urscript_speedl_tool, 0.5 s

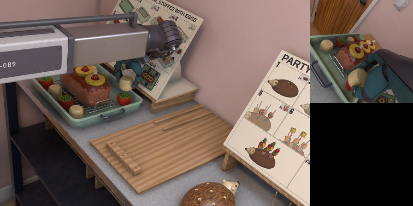R -20 612 1127, -3 100 8, -84 -7 53, 39, tips 15 18 122, 24 73 123, 6 72 123, -8 28 64, -17 31 56. Base. Camera 731, 6 52 85, 99 -12 0

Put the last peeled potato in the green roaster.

speedl(in_tool([-0.088, 0.142, 0.038, -0.01, 0.01, -0.20]), a=5)
rq_move(188)
set_thumb([0.000, 0.005, -0.002])
set_index([0.000, 0.000, 0.000])
set_middle([0.000, -0.001, -0.001])
set_ring([0.000, 0.000, 0.000])
set_little([0.000, 0.000, 0.000])
set_base([0.000, 0.000, 0.000])
